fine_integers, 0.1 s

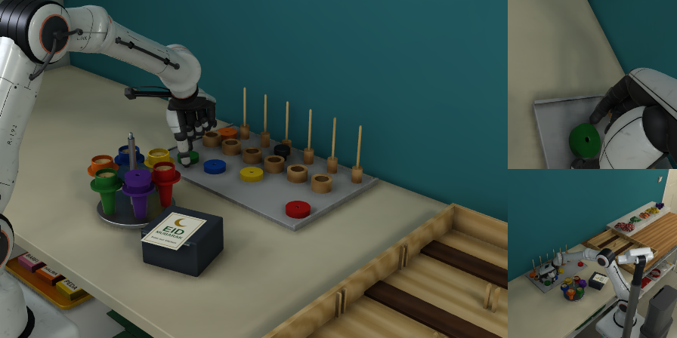R 718 205 34, 6 -6 -100, 73 68 0, 40, tips 22 24 176, 21 109 178, 9 62 106, -14 57 94, -30 55 85. Base. Camera -351 -1011 779, 66 61 -44, 68 -73 0
71815,20471,3399,12185,28089,-469,3974,2168,2423,17642,2143,10855,17766,917,6201,10575,-1412,5704,9391,-3002,5526,8458,0,0,0

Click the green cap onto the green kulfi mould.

71862,20458,3051,12282,27960,-380,3979,2183,2394,17642,2146,10870,17766,918,6203,10586,-1418,5715,9366,-2964,5517,8458,-10,7,0
